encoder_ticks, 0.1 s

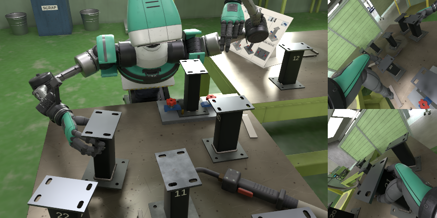R joints 93 64 -46 90 113 -36 48, 748 -236 180, 21 95 -24, 97 -23 -3, 70, tips 5 7 123, 19 93 127, 3 91 125, -13 92 121, -28 93 108. L joints 165 60 -78 102 105 -94 28, 523 211 345, 10 -3 -99, -93 36 -10, 96, tips 15 12 123, 24 -106 124, 7 -106 125, -10 -40 66, -21 -39 60. Torso joints 4. Base. Camera 1451 -189 722, -82 16 -55, 19 98 0
3104,2776,1520,3067,3330,1643,2598,70,5,7,123,19,93,127,3,91,125,-13,92,121,-28,93,108,3925,2736,1164,3209,3241,973,2368,96,15,12,123,24,-106,124,7,-106,125,-10,-40,66,-21,-39,60,4,0,0,2048

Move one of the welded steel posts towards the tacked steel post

3129,2733,1517,2999,3304,1631,2591,55,18,48,115,20,80,129,4,77,124,-12,86,121,-28,93,108,3925,2741,1165,3214,3242,973,2369,96,15,11,123,24,-106,124,7,-106,125,-10,-40,66,-21,-39,59,5,0,0,2048
